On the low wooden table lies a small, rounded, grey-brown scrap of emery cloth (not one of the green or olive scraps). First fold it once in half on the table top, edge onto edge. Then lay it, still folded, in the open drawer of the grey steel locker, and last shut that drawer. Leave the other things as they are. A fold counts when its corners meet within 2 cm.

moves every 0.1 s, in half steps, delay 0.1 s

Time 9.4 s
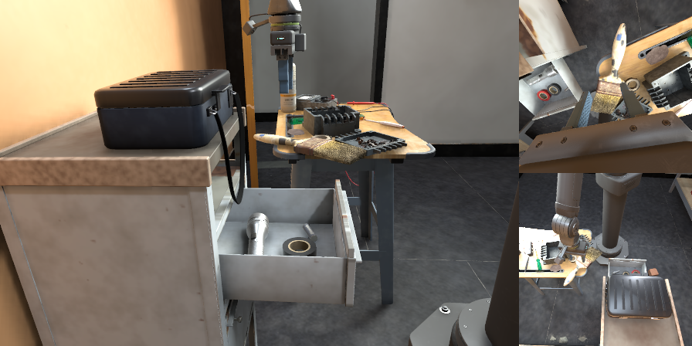C521 R515535476500600499518501598053

R515536622501476498500
R515540622501476498500
R513548603502478501500
R510560582502478501500
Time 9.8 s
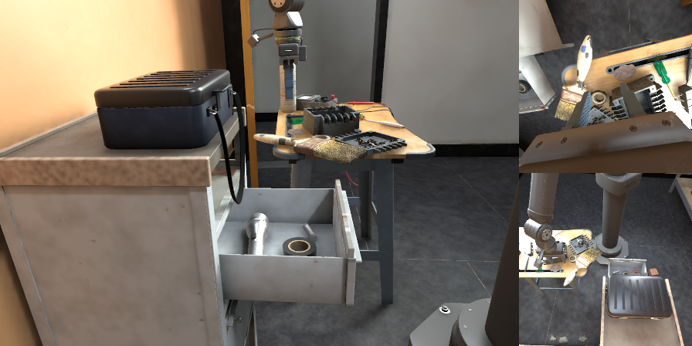C521 R518543498500600500503500600053

R506556549502482501500
R502544523502488501500
R499526506502494501500
R497512501
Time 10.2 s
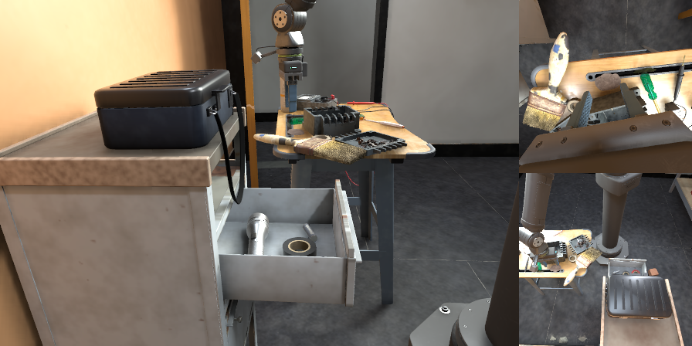C521 R519553507500600500491500600053

R500504500500498500500
hold
hold
R501502498
R507516499
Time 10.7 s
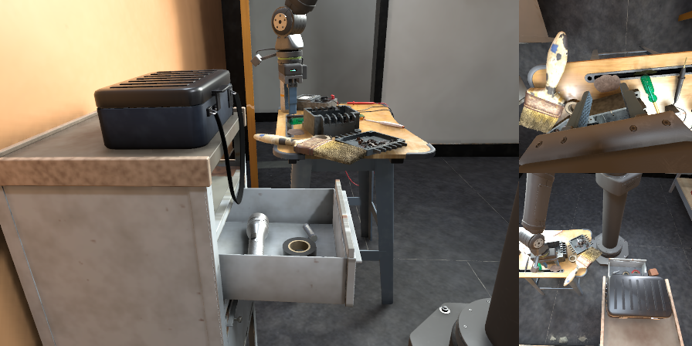C521 R519554507500600500490500600053

R513532500
R516548503500502500500
R514554502
R511550501
